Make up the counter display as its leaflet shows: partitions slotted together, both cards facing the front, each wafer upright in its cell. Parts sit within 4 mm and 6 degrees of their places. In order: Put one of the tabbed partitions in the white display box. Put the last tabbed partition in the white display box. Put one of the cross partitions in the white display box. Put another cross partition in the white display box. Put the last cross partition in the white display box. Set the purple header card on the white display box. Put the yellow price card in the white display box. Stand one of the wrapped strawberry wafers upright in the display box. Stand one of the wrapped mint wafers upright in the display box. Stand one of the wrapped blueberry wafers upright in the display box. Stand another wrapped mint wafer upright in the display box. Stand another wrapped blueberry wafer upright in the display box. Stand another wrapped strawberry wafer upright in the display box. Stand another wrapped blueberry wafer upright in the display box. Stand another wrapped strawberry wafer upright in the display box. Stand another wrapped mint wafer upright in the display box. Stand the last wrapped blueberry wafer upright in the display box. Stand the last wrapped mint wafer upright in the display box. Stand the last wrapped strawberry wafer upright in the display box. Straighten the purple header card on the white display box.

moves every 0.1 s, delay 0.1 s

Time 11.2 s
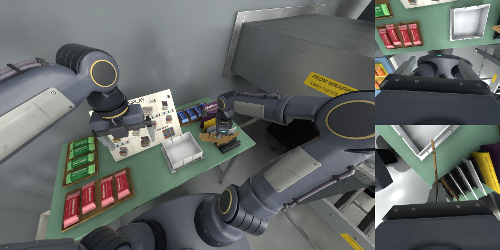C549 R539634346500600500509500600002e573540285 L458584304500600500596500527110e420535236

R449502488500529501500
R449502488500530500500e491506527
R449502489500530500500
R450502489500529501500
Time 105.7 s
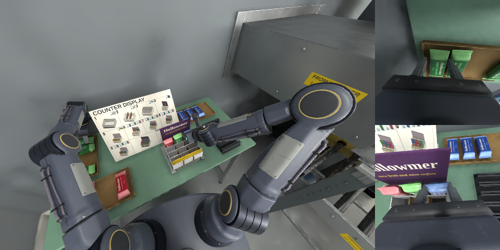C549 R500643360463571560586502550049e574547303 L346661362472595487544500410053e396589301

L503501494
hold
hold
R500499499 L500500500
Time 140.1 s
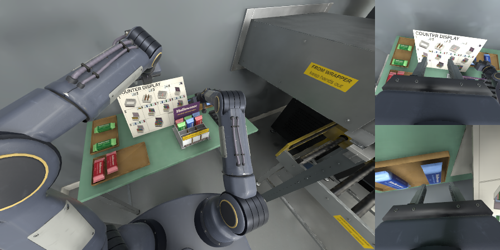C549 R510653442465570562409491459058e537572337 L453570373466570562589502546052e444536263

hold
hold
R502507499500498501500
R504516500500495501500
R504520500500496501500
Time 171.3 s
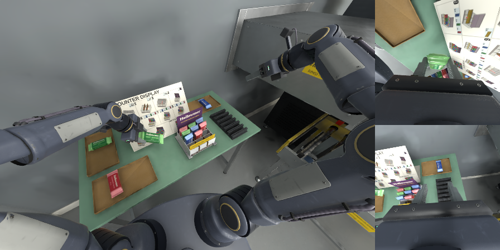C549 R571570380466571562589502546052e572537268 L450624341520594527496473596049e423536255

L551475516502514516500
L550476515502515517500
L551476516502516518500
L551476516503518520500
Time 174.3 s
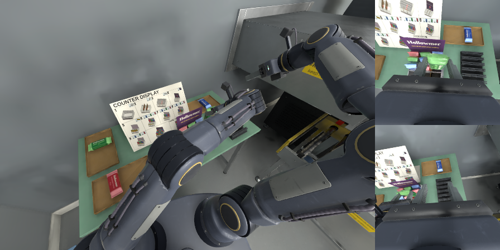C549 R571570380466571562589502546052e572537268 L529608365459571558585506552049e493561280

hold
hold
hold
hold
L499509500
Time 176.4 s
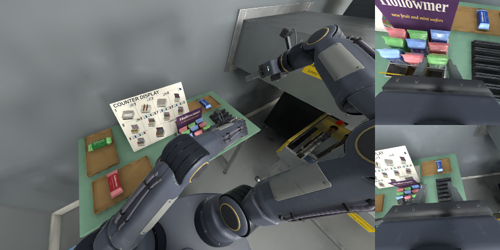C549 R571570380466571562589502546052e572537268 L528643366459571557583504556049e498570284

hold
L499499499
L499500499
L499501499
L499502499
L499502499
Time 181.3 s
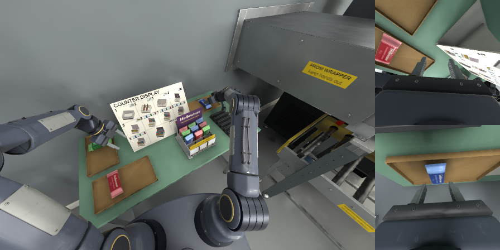C549 R540654446462571559416500446057e553579340 L411639341534593511527479594056e410544266

L448513512490478484500e468536528
L447514513491477484500
L446515513493476484500
L446515512496476486500
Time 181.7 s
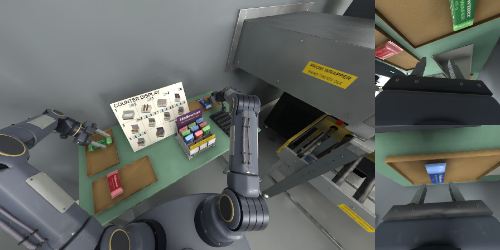C549 R540654446462571559416500446057e553579340 L388645346553584512489492599056e397560278

L447515509499478487500
L450514505500480489500
L461511502501485493500
L473507500502490495500
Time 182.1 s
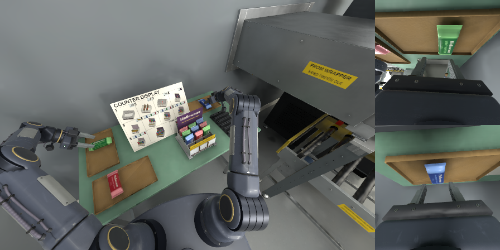C549 R540654445462571559416500446057e554579340 L367651350561575527461499592056e384579282

L484504500502494497500
L492502499501497499500
hold
hold
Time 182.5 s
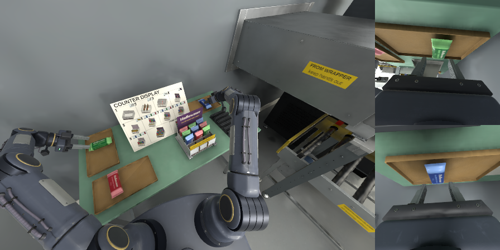C549 R540654445462571559416500446057e554579340 L359654350562571535451500587056e379587281

hold
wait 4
L502499500
hold
hold
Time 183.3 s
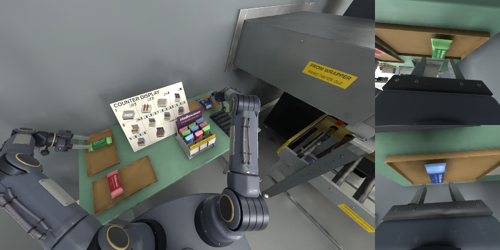C549 R540654446462571559416500446057e554579340 L359654350562571535451500587056e379587281

hold
R501508499
R501516499 L501499499
R502521499
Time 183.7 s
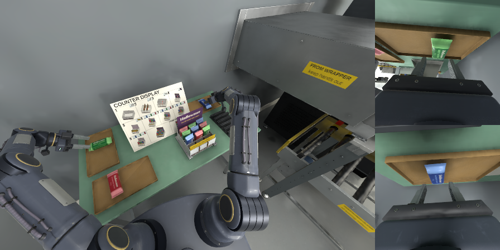C549 R540654446462571559416500446057e554579340 L359654350562571535451500587056e379587281

R502521498
R501518498
R501513498500500501485
R501507499 L501499499
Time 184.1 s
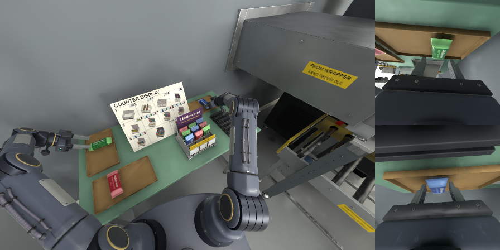C549 R540664445462571559416500446057e555584342 L359654350562571535451500587056e379587281

hold
hold
hold
hold
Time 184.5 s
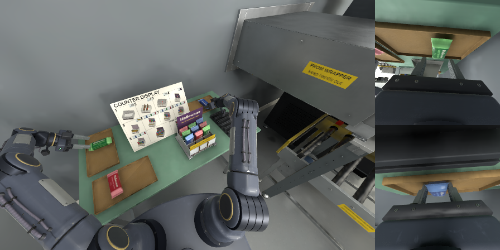C549 R541666445461570559416500446049e556586342 L359654350562571535451500587056e379587281

R500497499
R500484499
R501471498500500499490
R501471493502495495500
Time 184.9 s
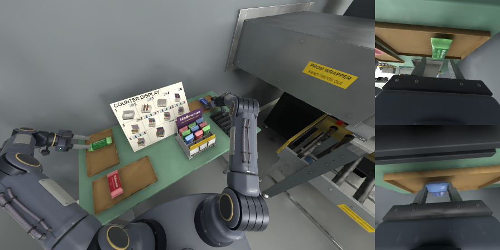C549 R541662445461571559416500446049e555584342 L359654350562571535451500587056e379587281

R502480487505490491500
R503480481509484486500
R505475475512478481500
R506473472512475479500
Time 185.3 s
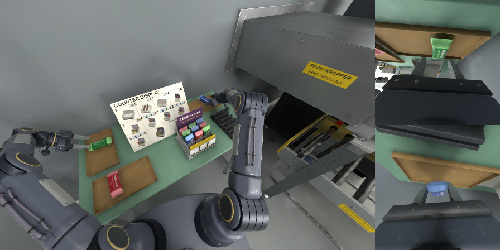C549 R542652439463571559430520432049e556574336 L359654350562571535451500587056e379587281

R506474471512474478500
R506473471513473477500
R506472470513473478500
R506472470512474478500
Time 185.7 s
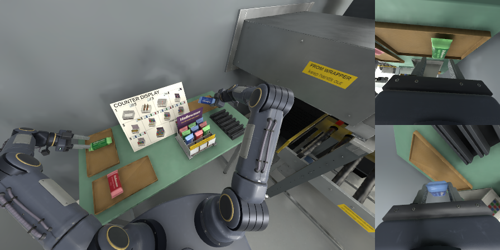C549 R544640427464572559472552419049e562560325 L359654350562571535451500587056e379587281

R507471469512474477500
R506471469512474478500
R506471469512473478500
R505471468512473478500
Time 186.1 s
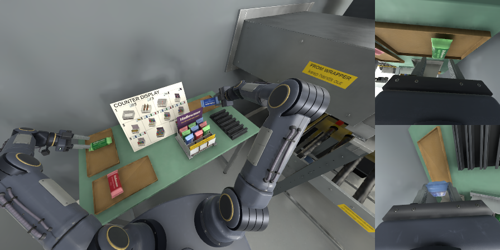C549 R546629415465573559518567428049e566549311 L359654350562571535451500587056e379587281

R505471467512473478500
R503472466512474479500
R502472463512473478500
R499474460513473478500
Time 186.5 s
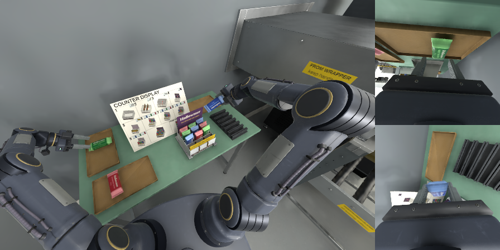C549 R548615399466574559570561463049e569542294 L359654350562571535451500587056e379587281

R495478459513474479500
R489484455513473479500
R483490453513473480500
R480496451513473480500
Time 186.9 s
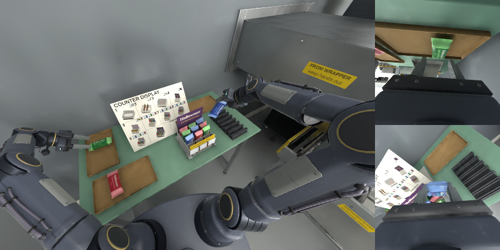C549 R544607380466573560593537507049e570537274 L359654350562571535451500587056e379587281

R478501452513475480500
R479504459512478482500
R484505469509483487500
R490504480505489492500
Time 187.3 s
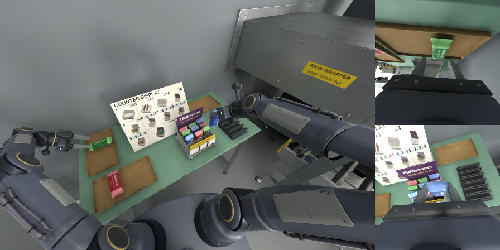C549 R535607362465571561589505544049e571537255 L359654351562571535451500587056e379587282

R495502489503494496500
R498501495501497498500
hold
R501499499
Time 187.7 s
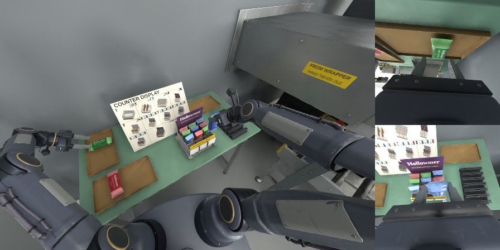C549 R532609357465571561585497552049e571538251 L359654351562571535451500587056e379587282

hold
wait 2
R501509501
R500519502500500501500
R499525503
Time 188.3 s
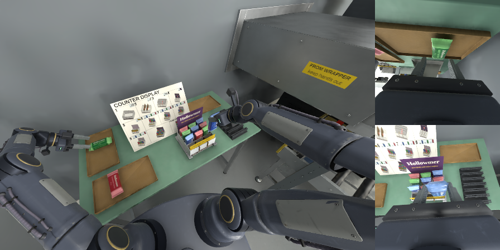C549 R532610358465571561585498552049e571538252 L359654351562571535451500587056e379587282

R498526503
R498526503
R499524502
R500522500
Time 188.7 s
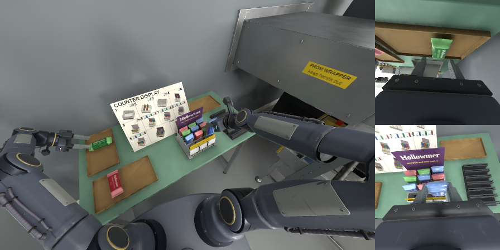C549 R531621359464571561585498552049e572537261 L359654351562571535451500587056e379587281

R501519500
R501517499
R501515499
R501514499
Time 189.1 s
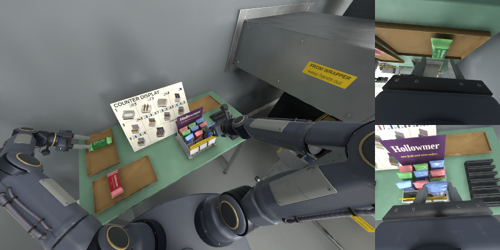C549 R531630360464571561586499552049e572537268 L359654351562571535451500587056e379587281

R501515499500499500500
R501515499500498500500
R501515500501497500500
R500515499501497500500
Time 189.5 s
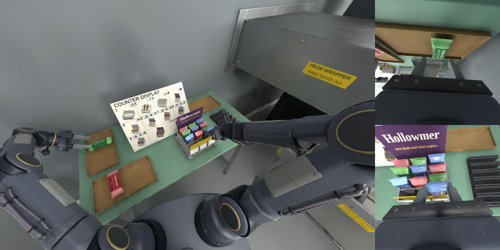C549 R531637359464571560585499553049e569536275 L359654351562571535451500587056e379587281

R501514499500497500500e488500519
R501510499
R500505499
hold
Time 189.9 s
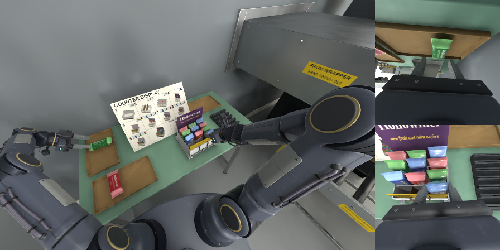C549 R531643360461571559583499556049e565536283 L359654351562571535451500587056e379587281

R501500499
R501500499500499500500
hold
hold
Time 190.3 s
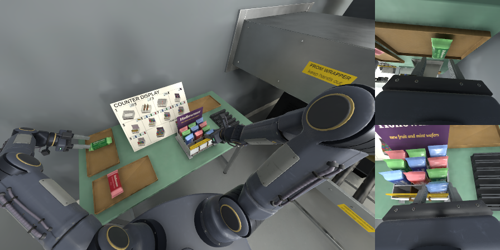C549 R531644359461571559582499557049e565537283 L359654351562571535451500587056e379587281

L499507501500499500500
L498516502
L498521501
L499521501
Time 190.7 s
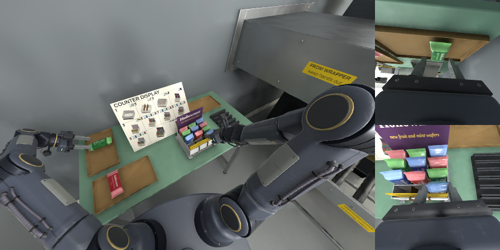C549 R531644359461571559582499557049e565537283 L358657351562571535450500587056e378590282

L500518500500499500500
R501500500500500500510 L501513499500499501486
R501500500500500500503 L501506499
L501501499500500500500
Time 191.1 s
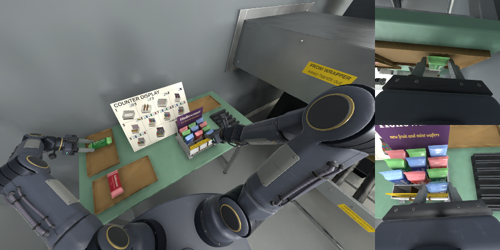C549 R531644359461571559582499557049e565537283 L358665352561571535450500586056e377595283

hold
hold
hold
L501497500
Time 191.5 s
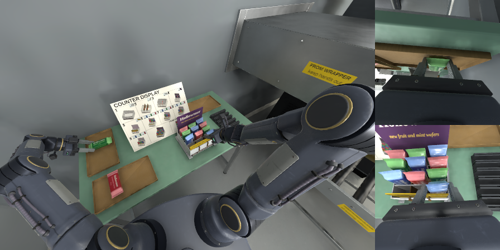C549 R531644360461571558582499557052e565537284 L358666351561571535450500586049e377595283

L501484500500500500490
R500496499 L502470499500501501500
R500488498 L509471495499505502500
R501480498 L519480491498510504500
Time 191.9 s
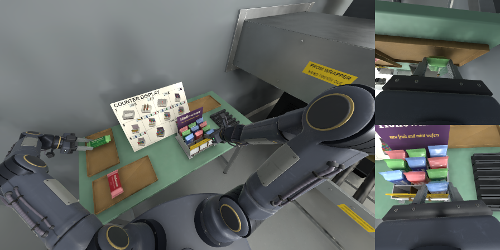C549 R531643359461571558582499557052e565536283 L358659352561571535450500587049e379591282

R501477499 L533480487497517508500
R501478500 L545477484496523510500
R502479500 L552476483497526510500
R502479500 L555476484497527510500
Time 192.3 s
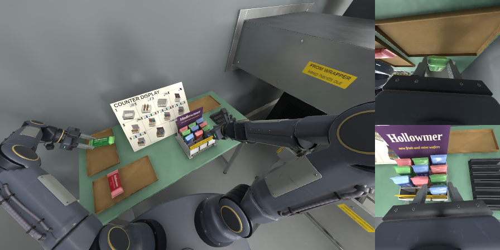C549 R531634359461571559582498557052e570537273 L371650347559579518472499596049e386576283

R506478500500500501500 L555476485498525509500
R511474501 L557477487500524507500
R518466502500499501500 L558478489501523506500
R524460502500499502500 L557479491502521506500
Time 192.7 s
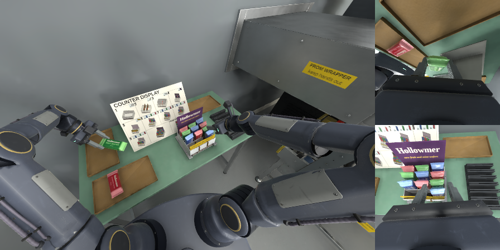C549 R533624360460570559582499557052e574538264 L396640340550587495511500599049e400558280

R527456503500499502500 L557480493504519506500
R528453503 L557481495505518505500
R529453504 L558482496506517505500
R529454504 L558483498508516506500
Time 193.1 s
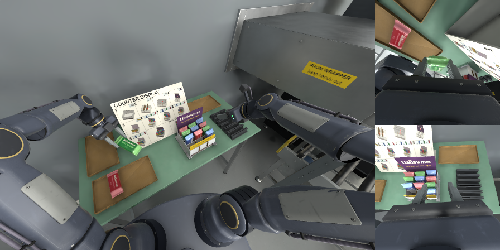C549 R545605362458570558581501558052e576539253 L421632337538591486540497592049e411548275

R525459503500501499500 L557484500510513506500
R522464503500501498500 L559485501511512506500
R516474502500501498500 L559485503512512507500
R510483501 L559485505514511508500
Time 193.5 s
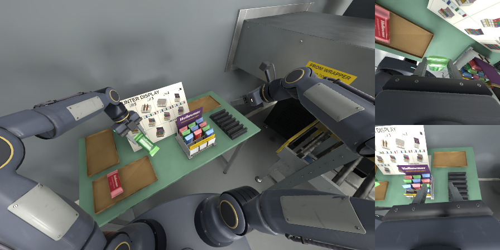C549 R556587363459570558582500558052e576540251 L446625337527596492559490580049e420541269

R505491500 L559486506516509509500
L559486506517508511500
L557487507518507512500
L556487509519506513500
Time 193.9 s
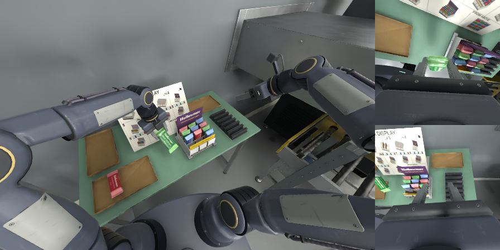C549 R559582364460571558582499557052e575539252 L469620340514599509571483568049e431538267

L557486510520505515500
L557486510521504517500
L556486510521502519500
L550486509519501519500
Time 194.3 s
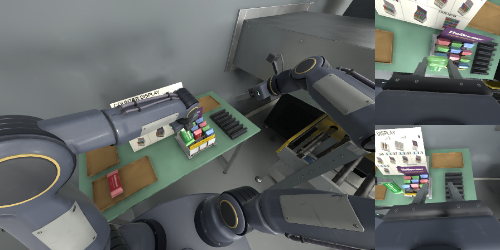C549 R559583364460571558582499557052e575539252 L498614345492591540582483555049e451537267

L540488507516500517500
L528491505512499513500
L516494503507499508500
L509496501504500505500
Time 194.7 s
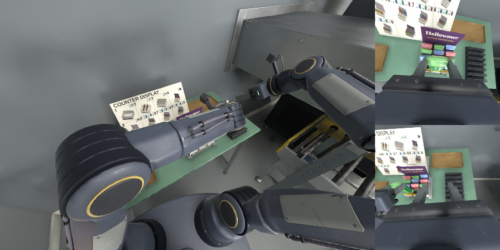C549 R559583364460571558582499557052e575539252 L516609349471574560585491552049e474542267

L503498500502500502500
hold
hold
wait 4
R498499499 L498499498
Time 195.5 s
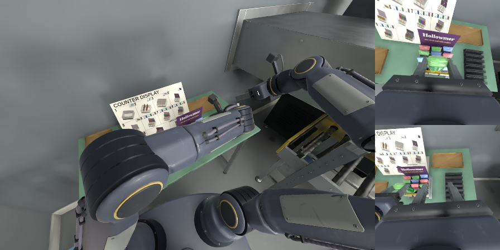C549 R559583364460571558582499557052e575539252 L519608349467571563585493552049e478544266

R497499499
hold
L499500499
hold
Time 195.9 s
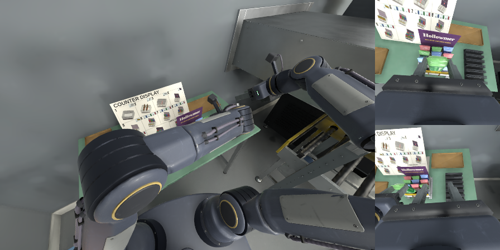C549 R558583364460571558582499557052e575539252 L518608349467571563585493552049e478544266

L499501499
L498509501
L497518502
L496524503500500501500
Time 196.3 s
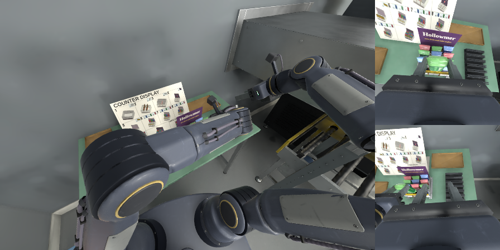C549 R558583364460571558582499557052e575539252 L518611350467571563585493552049e478544267

L496525503
L496526503e506507509
L497524502e505507508
L498522500e507507506
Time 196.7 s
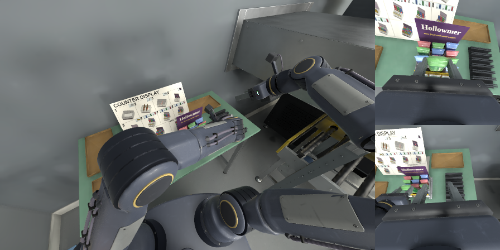C549 R558583364460571558582499557052e575539252 L517623351467570563585494552049e481547270

L500519499e507506504
L500518499
L499519499
L500519500500499501500
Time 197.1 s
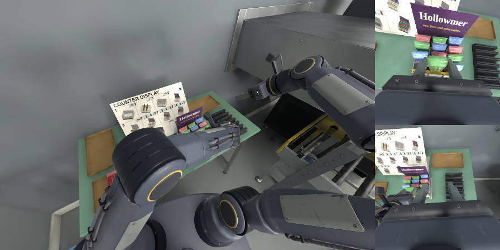C549 R558582364460571558582499557052e575540252 L517632352467570563585494552049e484549272

L501518500499498501500
L501518499499497501500
L501515499499497502500
L500512499499498502500
